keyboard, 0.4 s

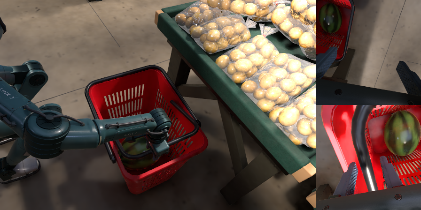R 65 773 367, 0 100 0, -46 0 89, 42. L -189 432 831, 0 100 0, -51 0 86, 110. Camera 1271, 9 79 60, 99 -11 0

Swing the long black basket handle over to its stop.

R> r20
